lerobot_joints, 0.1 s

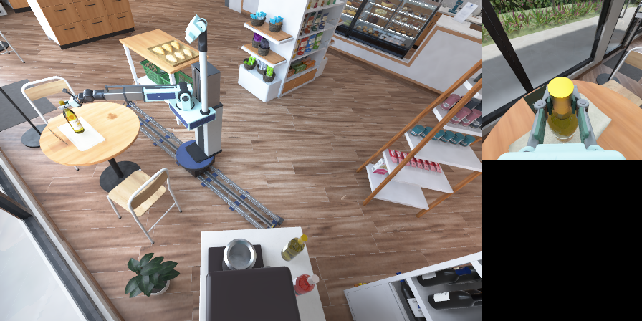R joints 21 94 111 112 -10 -25 11, 877 -339 284, 84 -41 -37, -44 -90 0, 27. Torso joints 586. Base. Camera 738 1436 1411, -45 -43 -78, -77 62 11
{"j1.pos": 21.2, "j2.pos": 93.5, "j3.pos": 111.0, "j4.pos": 112.0, "j5.pos": -10.2, "j6.pos": -25.3, "j7.pos": 11.1, "grip.pos": 28, "t1.pos": 585.8, "forward.pos": 0.0, "left.pos": 0.0, "turn_left.pos": 0.0}

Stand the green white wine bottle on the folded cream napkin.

{"j1.pos": 21.1, "j2.pos": 91.7, "j3.pos": 110.0, "j4.pos": 110.9, "j5.pos": -10.8, "j6.pos": -24.0, "j7.pos": 11.8, "grip.pos": 0, "t1.pos": 586.3, "forward.pos": 0.1, "left.pos": 0.1, "turn_left.pos": 0.0}
